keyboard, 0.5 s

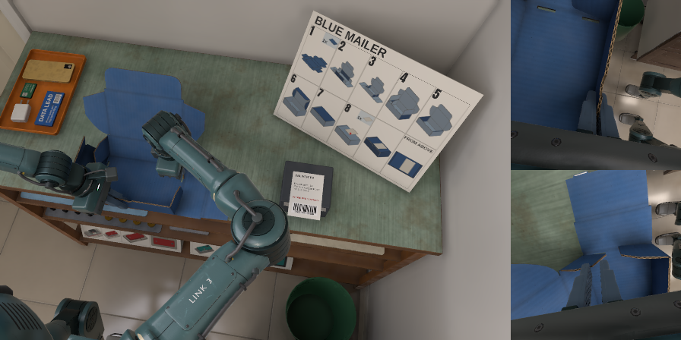R -170 894 401, 1 100 9, -15 9 -98, 13. L -318 951 326, 42 91 -5, -16 3 -99, 3. Base. Camera 984, 1 92 40, 100 -1 0

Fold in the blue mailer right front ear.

R> f9 s3 L> x3
